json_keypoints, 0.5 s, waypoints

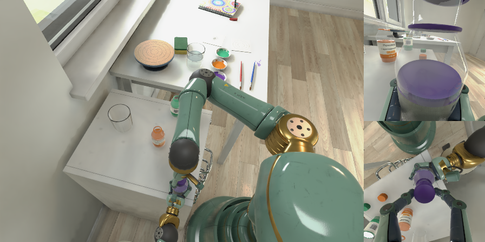R 312 -39 124, 0 0 -100, 44 90 0, 24, tips 0 -17 96, 0 17 97. L 316 -71 44, 0 -100 0, -100 0 0, 8, tips 0 15 95, 0 -4 94. Camera 290 144 701, 10 -54 -83, -97 -24 4
{"right": {"points": [312.6, -38.8, 243.6, 302.6, -58.6, 123.7, 322.0, -19.4, 123.6], "thumb": [0.0, -17.5, 96.0], "index": [0.0, 17.1, 96.6]}, "left": {"points": [316.2, 48.9, 43.6, 302.2, -71.1, 43.7, 330.4, -71.1, 43.6], "thumb": [0.0, 14.8, 94.5], "index": [0.0, -4.3, 94.1]}}

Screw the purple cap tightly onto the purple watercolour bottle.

{"right": {"points": [312.6, -38.8, 237.9, 306.3, -51.2, 118.0, 318.5, -26.6, 117.9], "thumb": [0.0, 14.1, 75.0], "index": [0.0, -22.4, 60.6]}, "left": {"points": [316.2, 48.8, 43.6, 306.3, -71.2, 43.7, 326.3, -71.2, 43.6], "thumb": [0.0, -11.9, 76.0], "index": [0.0, 26.3, 64.5]}}
